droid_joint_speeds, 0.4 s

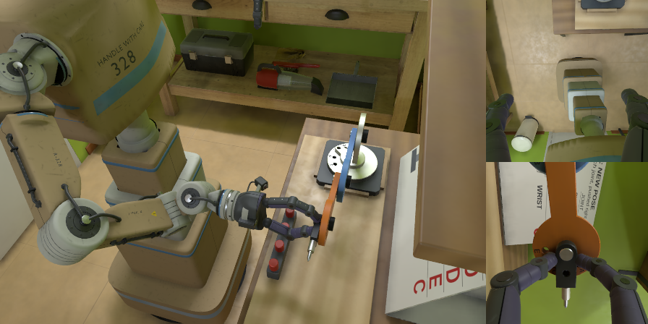R joints 56 45 -103 98 65 -41 45, 583 -300 164, 100 -3 0, 1 8 100, 19, tips 0 -19 145, 0 17 146. L joints 149 -3 -129 74 -73 66 -114, 392 119 363, 0 0 -100, 0 -100 0, 126, tips 0 75 146, 0 -74 147. Torso joints 526. Base. Camera 633 -709 788, -26 62 -74, 95 29 -9

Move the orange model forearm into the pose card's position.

[0.39, 0.03, 0.07, 0.49, 0.00, -0.48, -0.84, 0.96, 0.000, 0.000, 0.000, 0.000, 0.000, 0.000, -0.01, 0.01, 0.01, 0.01, 0.00, -0.02, 0.01, 0.00, 0.000, 0.000, 0.000, 0.000, 0.000, 0.000, 0.003, 0.000, 0.000, 0.000]
